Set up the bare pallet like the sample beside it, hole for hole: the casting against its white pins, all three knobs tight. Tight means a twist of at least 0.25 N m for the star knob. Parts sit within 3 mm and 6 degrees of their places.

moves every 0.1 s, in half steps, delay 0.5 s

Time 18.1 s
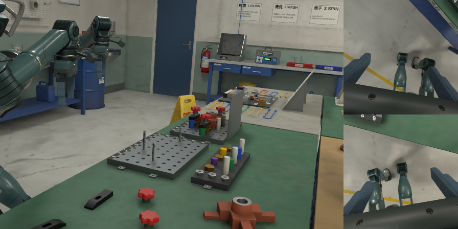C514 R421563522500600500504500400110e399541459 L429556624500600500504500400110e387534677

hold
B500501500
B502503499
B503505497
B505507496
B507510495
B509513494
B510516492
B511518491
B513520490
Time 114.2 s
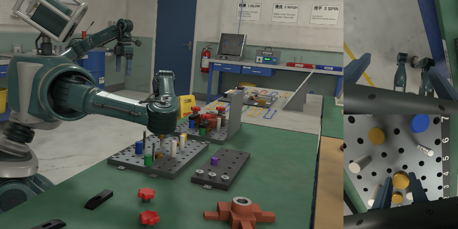C514 R494600566500600500409500542031e498562494 L448556664500600500550500414110e386534690

R500506500
hold
hold
hold
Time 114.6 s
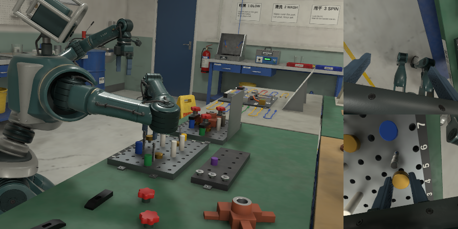C514 R486606569499600500409499542031e499565497 L448556664500600500550500414110e386534690

R503500499
R503502499
R501506498
R500508500
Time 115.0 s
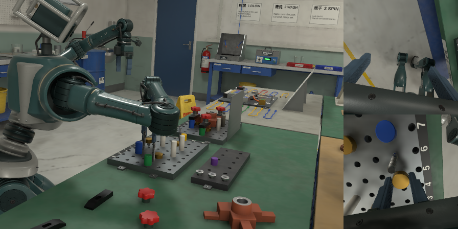C514 R486607569499600500409499542031e499566497 L448556664500600500550500414110e386534690

R500510500
R502510501
R502510501
R501514503
R501518503
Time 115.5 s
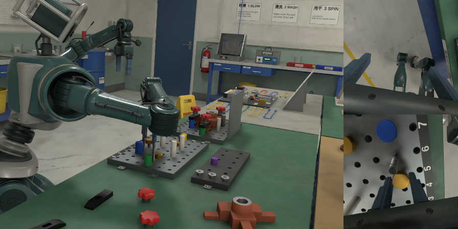C514 R486608569499600500409499542031e498566496 L448556664500600500550500414110e386534690

R503518504
hold
R504502502
hold
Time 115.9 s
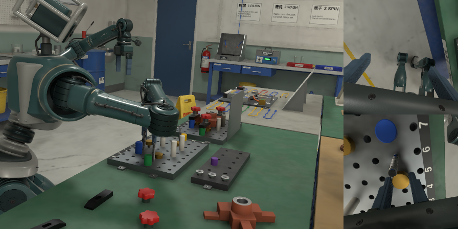C514 R486610569499600500409499542031e498567496 L448556664501600500550500414110e386534690

hold
R504502502501500498514
R504502502501500498513
hold
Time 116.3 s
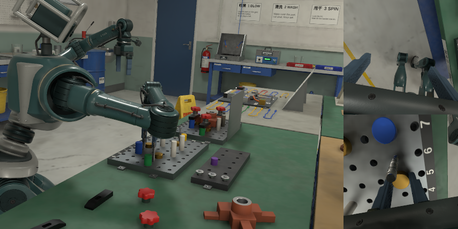C514 R486612569499600500409499541031e498568496 L448556664500600500550500414110e386534690

hold
R497494501
R499488502
R500480500
